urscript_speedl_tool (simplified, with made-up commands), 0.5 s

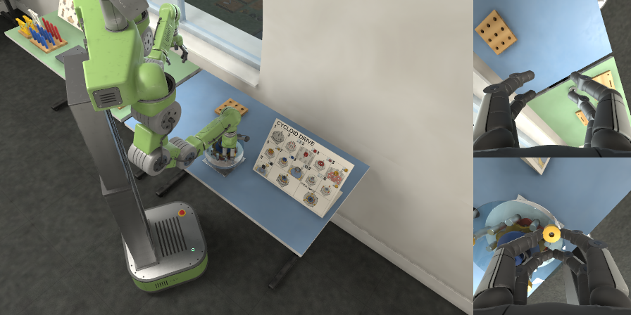R 12 1321 1078, 0 100 0, -8 0 -100, 20, tips 18 -18 146, 18 18 146, -18 6 142, -18 -4 142. L -269 1113 1522, 1 100 0, -96 1 -28, 56, tips 19 36 146, 18 -36 146, -18 -36 146, -18 36 146. Base. Camera 1462, 3 78 63, 100 -4 0

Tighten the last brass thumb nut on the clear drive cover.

right: speedl(in_tool([0.019, -0.029, 0.004, 0.00, 0.00, 2.17]), a=5)
right: rq_move(245)
right: set_thumb([0.001, -0.007, 0.005])
right: set_index([0.000, 0.009, 0.006])
right: set_middle([0.000, 0.007, 0.005])
right: set_ring([0.000, -0.006, 0.005])
left: speedl(in_tool([0.000, 0.000, 0.000, 0.00, 0.00, 0.00]), a=5)
left: rq_move(141)
left: set_thumb([0.000, 0.000, 0.000])
left: set_index([0.000, 0.000, 0.000])
left: set_middle([0.000, 0.000, 0.000])
left: set_ring([0.000, 0.000, 0.000])
set_base([0.000, 0.000, 0.000])
